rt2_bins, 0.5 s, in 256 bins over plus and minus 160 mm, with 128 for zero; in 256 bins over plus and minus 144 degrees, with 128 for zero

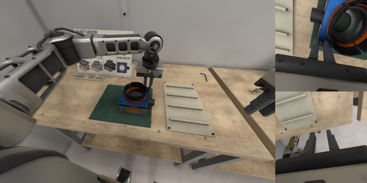R 363 -263 179, 0 0 -100, 14 -99 0, 30. L 472 81 89, 0 0 -100, -19 98 0, 13. Base. Head 17 45. Camera 118 24 405, 67 21 -71, 30 -95 0

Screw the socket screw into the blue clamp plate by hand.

0 128 128 128 128 128 128 185 128 128 128 128 128 183 224 128 128 128 128 128
